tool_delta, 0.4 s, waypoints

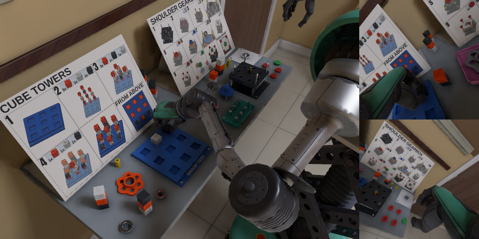R 415 485 987, -7 100 7, -74 -10 66, 40, tips 15 19 124, 21 74 125, 4 74 125, -12 75 122, -27 77 109. L -34 687 649, -11 99 4, 81 11 -58, 11, tips 16 -29 124, 16 -63 125, 7 -45 62, -10 -43 55, -22 -42 51. Camera 1519, 1 71 70, 100 -1 0

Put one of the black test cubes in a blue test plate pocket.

R501500500500500500501t500500500i500500500m500500500r500500500l500500500 L499499500500500500502t500501500i500498500m500501501r500500500l500500500
